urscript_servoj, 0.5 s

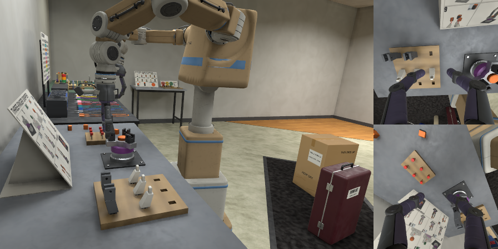R joints 87 22 -90 92 -76 -4 8, 428 -122 243, 10 20 -97, -88 48 1, 47, tips 0 -32 146, 0 32 147. L joints 101 40 -124 87 -63 10 -122, 420 357 196, -1 0 -100, 19 -98 0, 45, tips 0 31 146, 0 -30 147. Torso joints 665. Base. Camera 354 1137 422, -23 -94 -24, -97 22 8
servoj([1.5250, 0.3842, -1.5632, 1.6032, -1.3308, -0.0736, 0.1309]) # right
rq_move(160) # right
set_thumb([0.000, -0.032, 0.146]) # right
set_index([0.000, 0.032, 0.147]) # right
servoj([1.7590, 0.6921, -2.1700, 1.5186, -1.1051, 0.1730, -2.1288]) # left
rq_move(164) # left
set_thumb([0.000, 0.031, 0.146]) # left
set_index([0.000, -0.030, 0.147]) # left
set_torso([0.665])
set_base([0.000, 0.000, 0.0000])

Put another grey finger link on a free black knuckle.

servoj([1.5279, 0.3845, -1.5621, 1.6032, -1.3335, -0.0709, 0.1313]) # right
servoj([1.5518, 0.8007, -2.2033, 1.2364, -0.9462, 0.1812, -2.4502]) # left
rq_move(163) # left
set_thumb([0.000, 0.031, 0.145]) # left
set_index([0.000, -0.031, 0.146]) # left
set_torso([0.664])
set_base([0.000, 0.000, -0.0004])
